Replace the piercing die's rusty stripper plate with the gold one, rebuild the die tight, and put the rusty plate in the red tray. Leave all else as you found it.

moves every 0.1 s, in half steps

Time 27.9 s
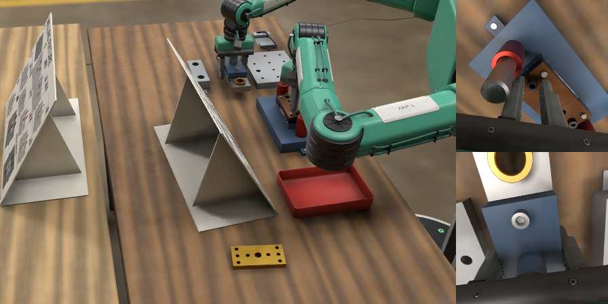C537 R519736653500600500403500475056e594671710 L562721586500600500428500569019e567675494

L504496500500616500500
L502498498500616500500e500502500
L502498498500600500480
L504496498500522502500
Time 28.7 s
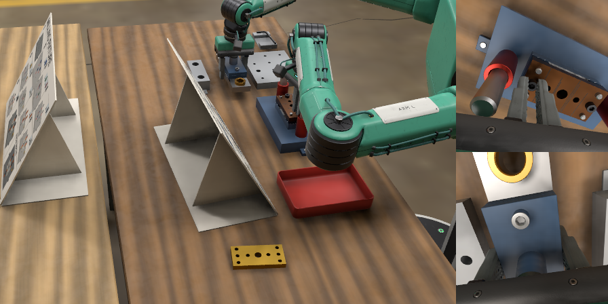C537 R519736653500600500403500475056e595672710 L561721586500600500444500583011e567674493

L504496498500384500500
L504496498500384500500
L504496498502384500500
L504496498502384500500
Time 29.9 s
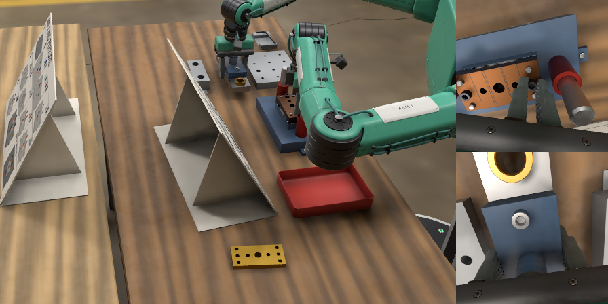C537 R519736653500600500403500475056e595671710 L561721586500600500497500400011e567674494

Re495492493 L504498498502384500500
L504498498502384500500e500498502
Re495492493 L504498498502392500500
L504498498500430500500e498510502
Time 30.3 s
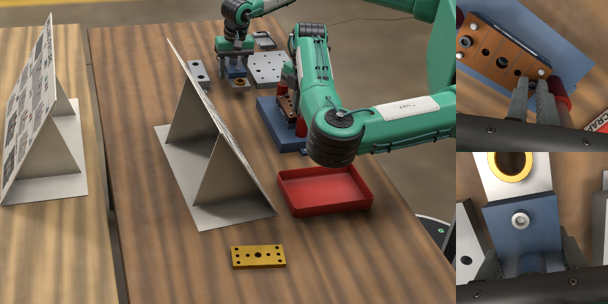C537 R519736653500600500403500475056e595672710 L561721586500600500571500429011e567673493

Re495490493
L504498498500496500500e498510502
Re495492493
Le498510502
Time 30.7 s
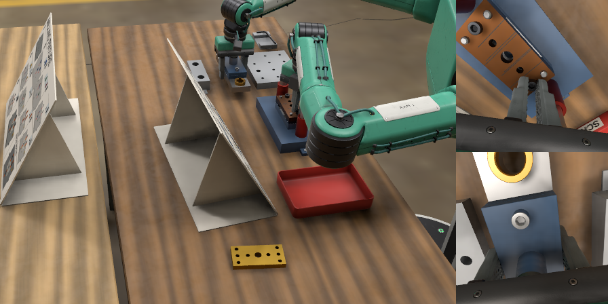C537 R519736653500600500403500475056e595672710 L561721586500600500579500439011e567673494

Re495492493
Le498506502
Re495492493
Le498508502
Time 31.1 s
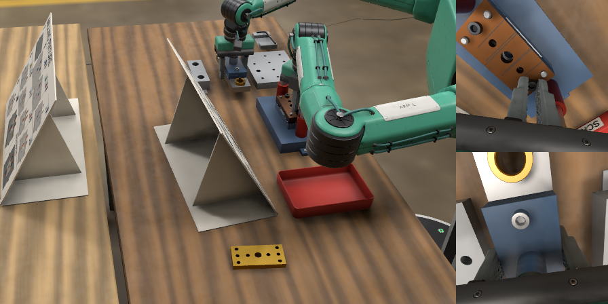C537 R519736653500600500403500475056e595672710 L561721586500600500579500438011e567673493

Re495488493
Le498508502
Re495492493
Le498512502
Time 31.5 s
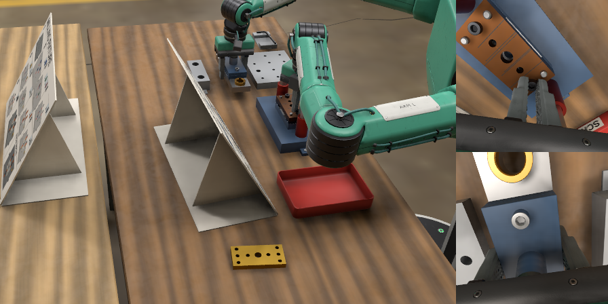C537 R519736653500600500403500475056e594672710 L561721586500600500579500438011e567673493

Re495492493
Le498508502
Re495488493
Le498510502
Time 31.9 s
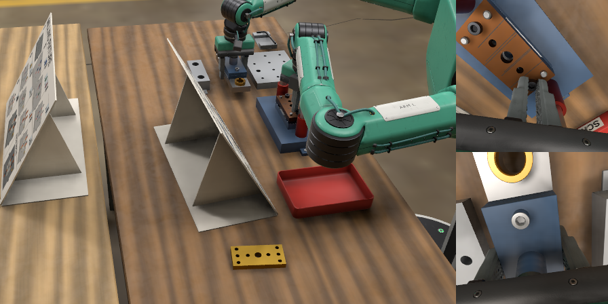C537 R519736653500600500403500475056e595672710 L561721586500600500579500438011e567673493

Re495492493
Le498508502
Re495492493
Le498508502
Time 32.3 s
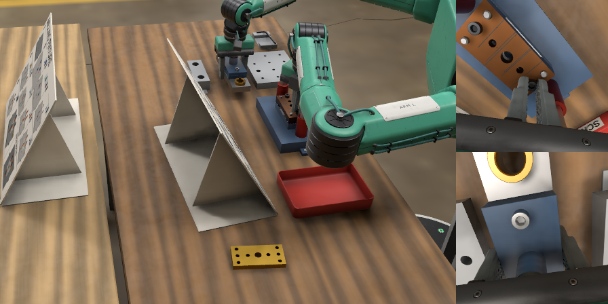C537 R519736653500600500403500475056e595672710 L561721586500600500579500438011e567673493

Re495488493
Le498508502
Re495492493
Le498512502
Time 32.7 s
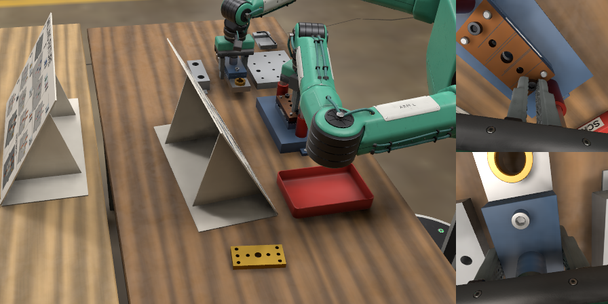C537 R519736653500600500403500475056e594672710 L561721586500600500579500438011e567673493

Re495492493
Le498510502
L504498498500514500514
L504498498500556500508
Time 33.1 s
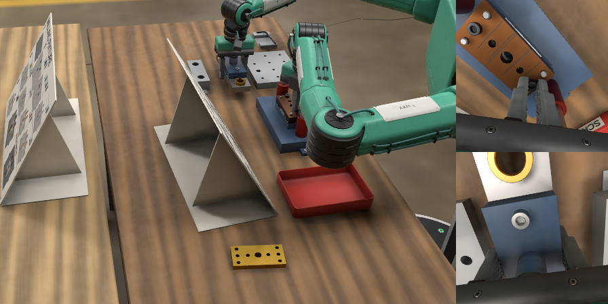C537 R519736653500600500403500475056e595672710 L561721586500600500577500436011e567674494

L504498498500594500500
L504496498500612500500
L504496498500616502500e500498500
L504496500500616502500
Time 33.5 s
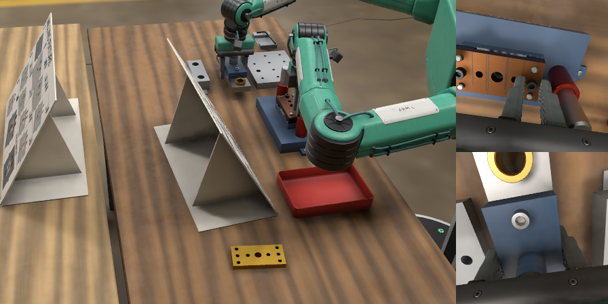C537 R519736653500600500403500475056e595672710 L561721586500600500513500401019e567674493

L504496500498616500500
L504498498498616500500
L502498498500616500500
L504496498500616502500
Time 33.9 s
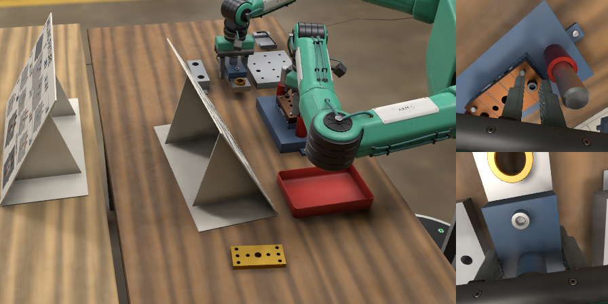C537 R519736653500600500403500475056e595672710 L561721586500600500435500424019e567675494

L504496498500616502500e498498502
L504496498500616502500
L502496498500616500500
L502496498498616500500
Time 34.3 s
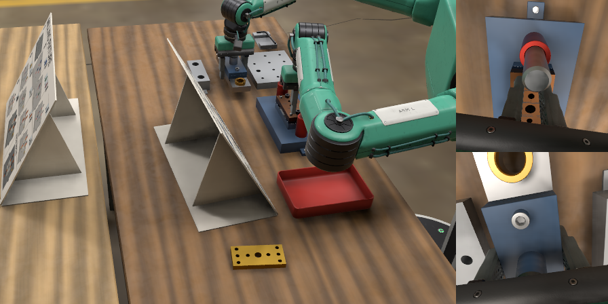C537 R519736653500600500403500475056e595673710 L561720586500600500400500497019e567675493

L504498498498616502500e500502504
L504498500500616502500
L504498500500616500500
L504500498500616500500
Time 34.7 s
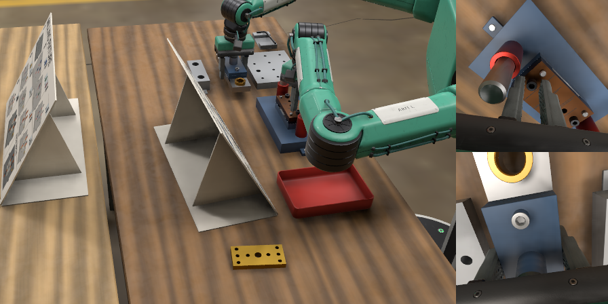C537 R519736653500600500403500475056e594672710 L561721586500600500431500572019e567676494

L504496498500616502500
L504498498500616502500e498500500
L504498498500588500481
L502496498500504500500
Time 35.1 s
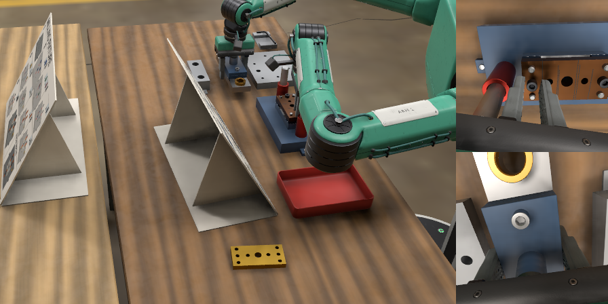C537 R519736653500600500403500475056e595673710 L562721586500600500496500600019e567676494

L502494498500426500500
L502494498502390502500
L502494498502382502500e502496500
L502494498500382500500
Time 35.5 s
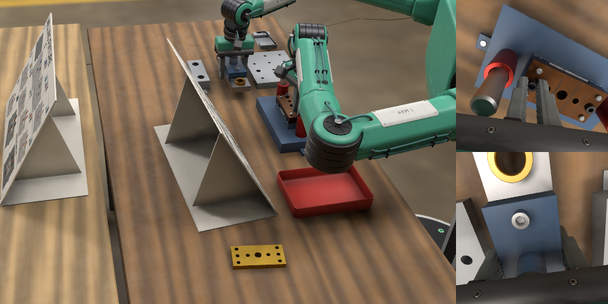C537 R519736653500600500403500475056e595672710 L562721586500600500450500586012e567676494

L504494498500384500500
L504494498500384500500e498498502
L504494498500384500500
L504496498502382500500
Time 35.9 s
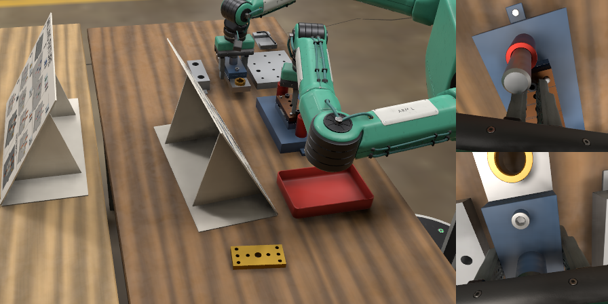C537 R519736653500600500403500475056e595673710 L561721586500600500400500510012e567675494

L504496498502384500500
L504496498502384500500e500494504
L504496498500384500500
L504496498500384500500
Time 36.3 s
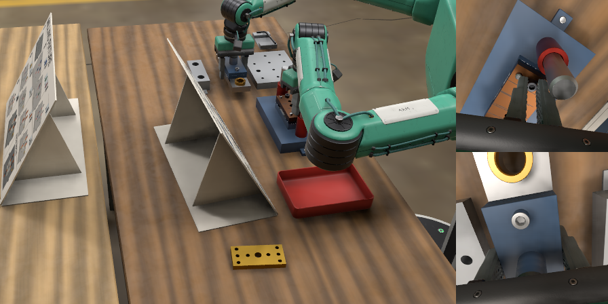C537 R519736653500600500403500475056e595673710 L561721586500600500426500433012e567674494

L504496498502384500500
L504496498502384500500
L504496498502384500500e500496500
L504496498502384498500
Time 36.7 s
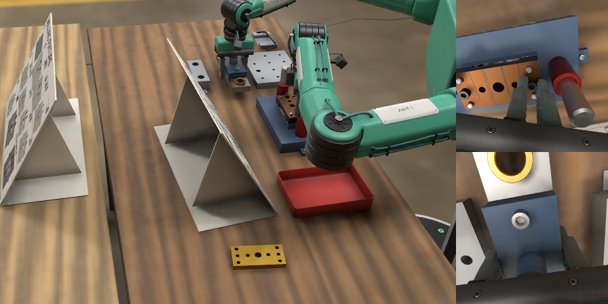C537 R519736653500600500403500475056e595672710 L561721586500600500490500400012e567674494

L504498498502384500500
L504498498502384500500
L504498498500398500500e498494502
L504498498500440500500
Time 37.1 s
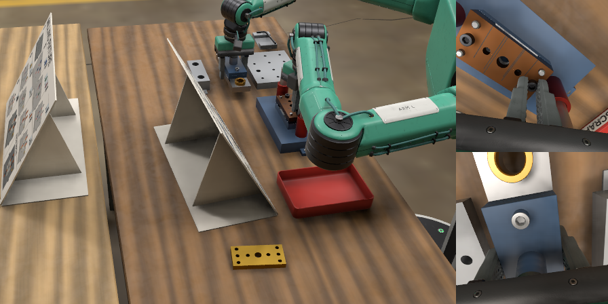C537 R519736653500600500403500475056e595672710 L561721586500600500572500431012e567674494

L504498498500478500500
hold
hold
L504498498500546500514
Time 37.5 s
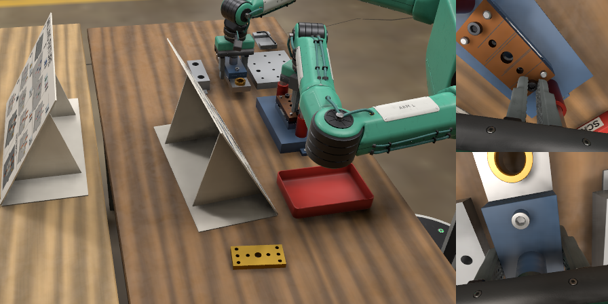C537 R519736653500600500403500475056e595672710 L561721586500600500579500438012e567673494

L504498498500592500507
L504496498500614500500
L502496498500616500500
L504498498500616502500e500502500
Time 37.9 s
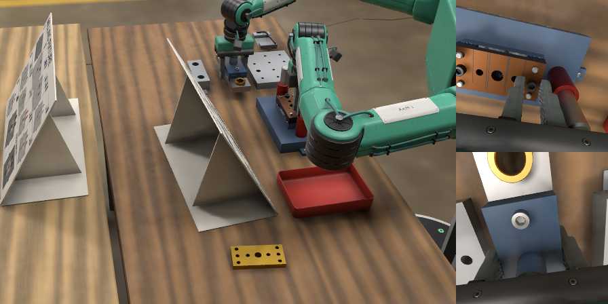C537 R519736653500600500403500475056e595672710 L561721586500600500517500401019e567675494

L504498498500614502500
L504496498500614502500
L504498500498614500500
L502498500498614500500
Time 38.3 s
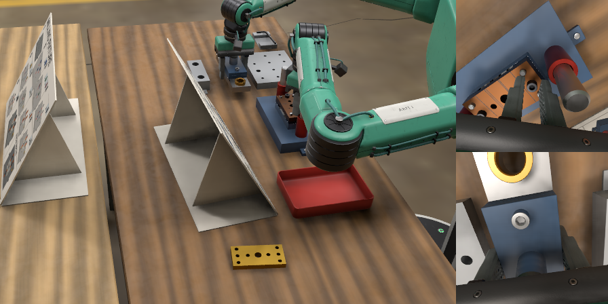C537 R519736653500600500403500475056e595672710 L562721586500600500439500420019e567675494

L502496498500614500500e498498502
L504496498500614502500
L504496498500614502500
L504496498500616500500
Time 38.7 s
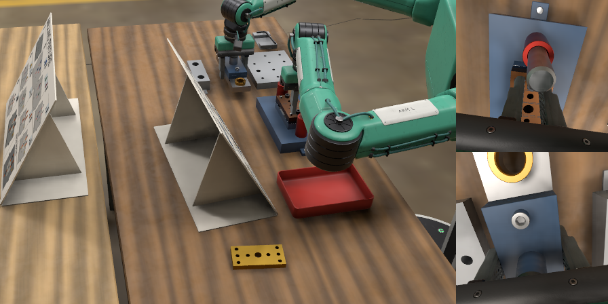C537 R519736653500600500403500475056e595673710 L562721586500600500400500490019e567675494

L504498498500616500500e500502502
L504498498500614502500
L504498498500614502500
L504498498500614502500
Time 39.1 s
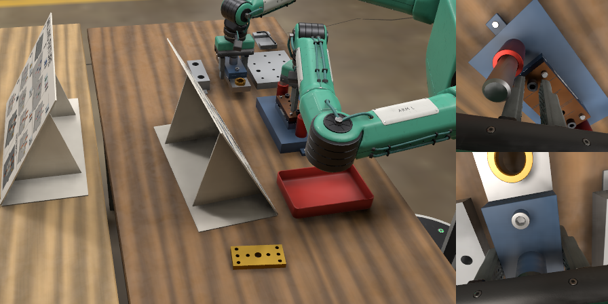C537 R519736653500600500403500475056e595672710 L562721586500600500426500567019e567676494

L502496498500614502500
L502496498500614502500e500500502
L504498500498616502500
L504498500498616502500
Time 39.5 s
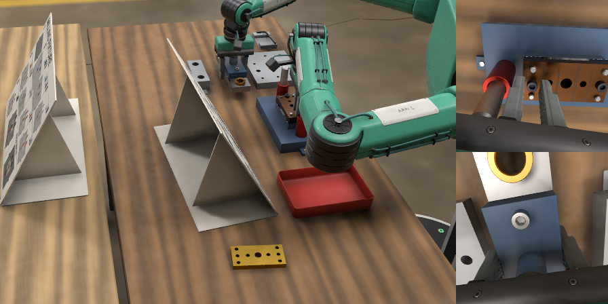C537 R519736653500600500403500475056e595672710 L561721586500600500499500600019e567676494

L504498498500614500500
L502496498500614500500
L504498498500614500500e500502498
L504498498500614500500
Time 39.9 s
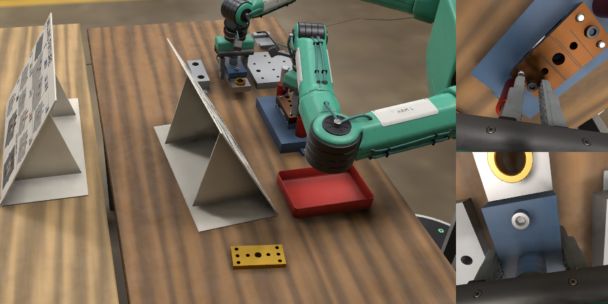C537 R519736653500600500403500475056e595672710 L561721586500600500573500568019e567677494

L504496498500600500481
L504498498500524500500
L504498500500440500500
L504498500500394500500e498496502
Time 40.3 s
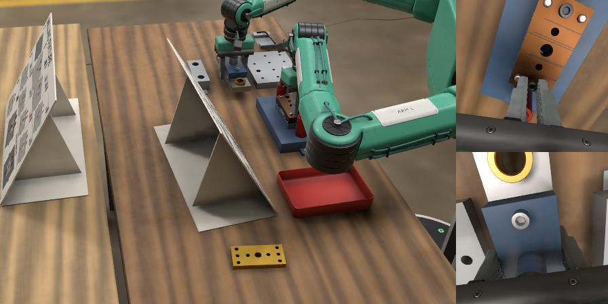C537 R519736653500600500403500475056e595672710 L561721586500600500590500544012e567677494

L504498500502386500500
L504498498502384500500
L504498498500384500500
L504498498500386500500
